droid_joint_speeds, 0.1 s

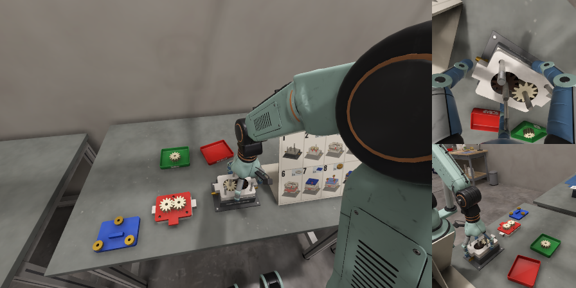R joints 0 8 120 0 42 -83, 373 2 68, -1 0 -100, 12 99 0, 110, tips 0 -67 147, 53 31 147, -53 31 147. Torso joints 187. Base. Camera 56 188 619, 69 -19 -70, -27 -96 0

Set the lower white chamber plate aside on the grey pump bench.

[0.00, 0.00, 0.00, 0.00, 0.00, 0.00, 0.27, 0.000, 0.065, 0.000, -0.060, -0.035, 0.000, 0.054, -0.033, -0.001, 0.000, 0.000, 0.000, 0.00]
